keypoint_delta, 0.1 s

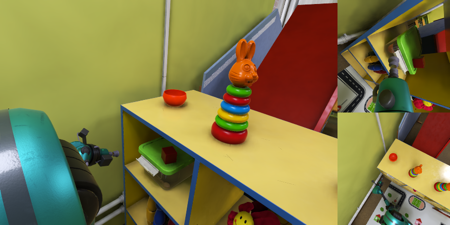R -163 416 541, 54 45 71, 48 -86 18, 40. Camera 1166, 3 40 92, 100 -7 0

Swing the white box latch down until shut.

R514520503491501504486499511
